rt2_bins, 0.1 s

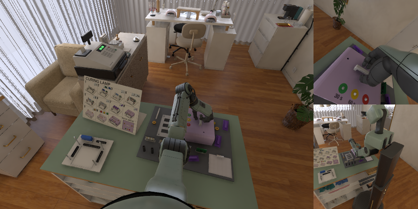R 651 -381 113, 0 -5 -100, -38 -92 4, 32, tips 19 30 148, 31 81 149, 9 82 149, -14 49 77. Base. Camera 110 -13 851, 69 -11 -72, -16 -99 0

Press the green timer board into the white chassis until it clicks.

0 128 128 128 128 128 128 184 128 128 128 128 128 128 128 128 128 128 128 128 128 128 128
